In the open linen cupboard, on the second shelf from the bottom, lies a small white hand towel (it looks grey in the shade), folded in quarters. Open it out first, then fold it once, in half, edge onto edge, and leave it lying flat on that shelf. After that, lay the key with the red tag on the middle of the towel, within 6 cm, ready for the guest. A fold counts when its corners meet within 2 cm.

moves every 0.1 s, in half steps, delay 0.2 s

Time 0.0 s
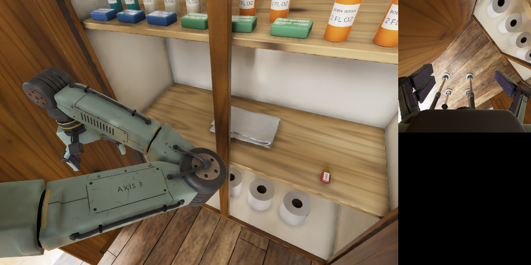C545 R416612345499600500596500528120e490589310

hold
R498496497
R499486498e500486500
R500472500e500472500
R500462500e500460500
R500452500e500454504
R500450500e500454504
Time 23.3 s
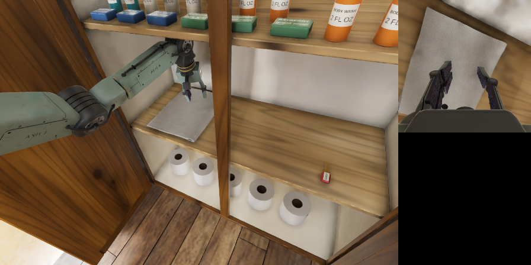C545 R485622430511597521599491488055e422569346

hold
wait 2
R500498500e510510492
Re521518484
Re528522480
Re531518481
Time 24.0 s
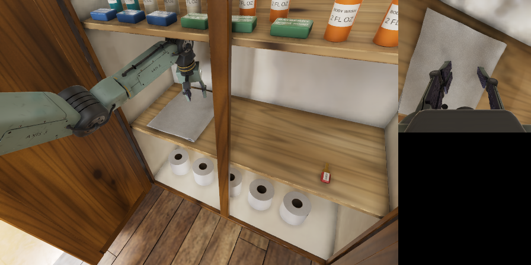C545 R485622431511597521599491488055e423569346

Re531516481
Re529514482
Re524512485
hold
hold
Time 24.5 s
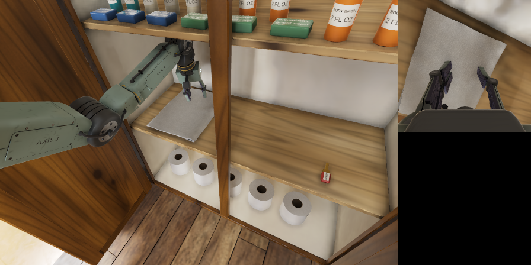C545 R485622430512597521599491488055e430574341

hold
hold
hold
Re501510502
Re501518502
Re500524504
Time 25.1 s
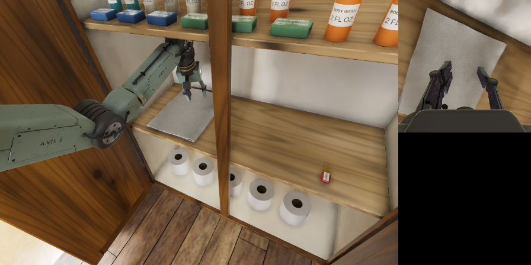C545 R485622430511597521599491488055e432575341

Re500524504
R500498500e501528506
Re500530509
Re500530509
Re500530509
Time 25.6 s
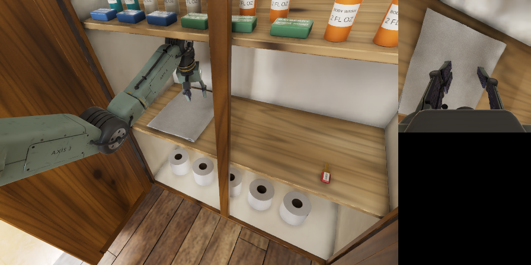C545 R485622430511597521599491488055e432581342

Re502530508
Re502528508
Re502524508
Re500522509
R500502500e501518506
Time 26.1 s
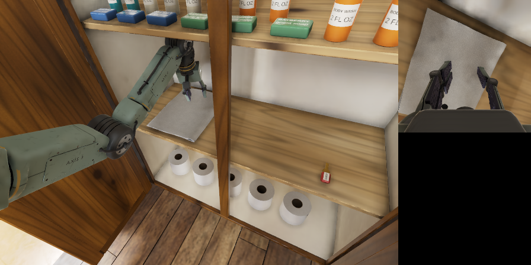C545 R485622430511597522599491488055e432589344

Re500514504
hold
hold
hold
hold
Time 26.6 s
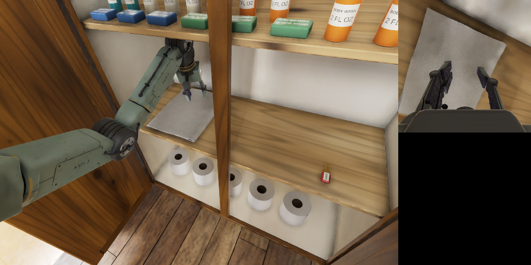C545 R485622430511597521599491488055e433593345

R472508504496510505500
R443514509489522509503
R427516513487526509500
R426516511487526509504
R428516510488526511500
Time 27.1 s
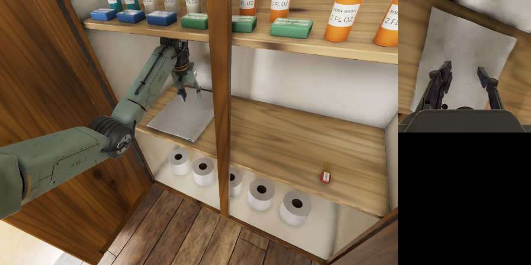C545 R477624432509598515597494478058e430592347

R426516511486526512500
R429516512488526511500
R435514511487524509500
R458508507492514507500
R487502501
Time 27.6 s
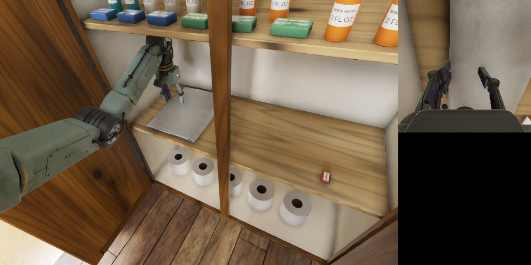C545 R458628435502600503590499456060e423587351

hold
hold
hold
R503510501
R503520498501500502500
R503524498
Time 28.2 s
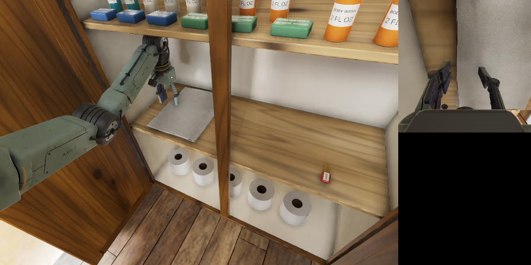C545 R455629435500600500588500453060e422585352

R502518499501500502495
R502510499
R505502497500500500490
R505500497
R505502497500500500496
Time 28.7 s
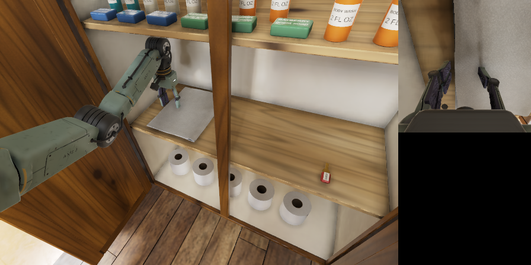C545 R455633435499600501588501452056e423586351

R505502497501500502500
R505500497502500503495
R505500497504500507500
R505500497506500510495
R507500496507500512500
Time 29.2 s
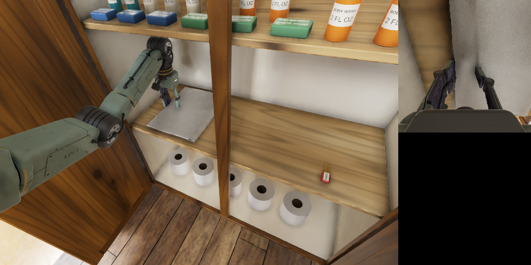C545 R457632434498600501588502452043e423587351

R507500496508500514495
R507500496509500516500
R505500497509500516492
R507500496504500511500
R507500496501500506490
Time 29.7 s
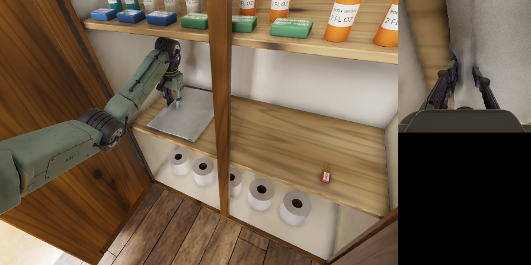C545 R459632433487599508587515453034e425588350

R507500496
R507500496500500500490
R507500496501500502500
R507502496504500507491
R509502495510500517493
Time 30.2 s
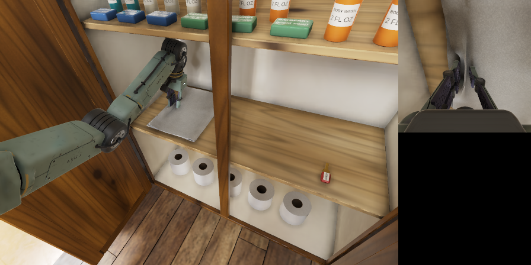C545 R460631432482598510586521453017e426589350

R509502495514500524495
R507500496510500517500
R503500498504500507500
hold
R500500500500500500490
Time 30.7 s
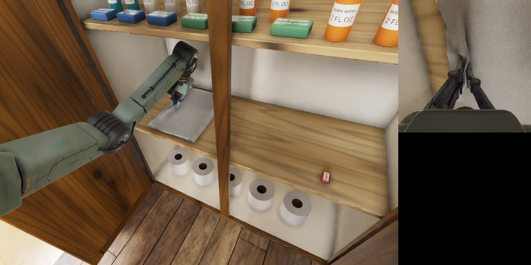C545 R462632431469594517582535456006e429590348

hold
R500500500
hold
hold
R503494498493500488500
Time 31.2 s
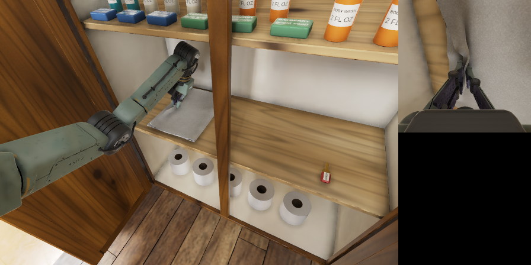C545 R462631431469593517582536456005e429590348

R507488496485500474500
R508484498482500467500
R508484498482500467500
R507486496482500467500
R507484496483500466500
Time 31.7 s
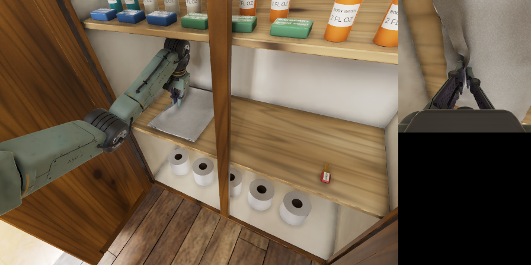C545 R464629430485599508587517453005e428588349

R509484495483500466500
R510480494482500467500
R519478489482500467500
R529474486482500467500
R539470480482500467500
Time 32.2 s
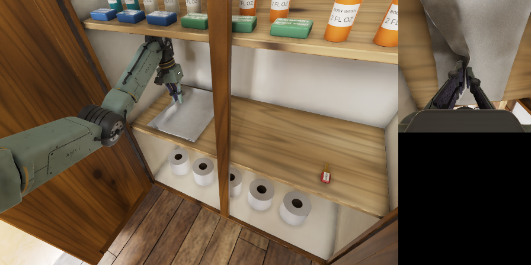C545 R466624429516598492586483453005e425585352

R548464476481500465500
R551464472482500467500
R554462470482500467500
R556464469484500470500
R560466469485500472500
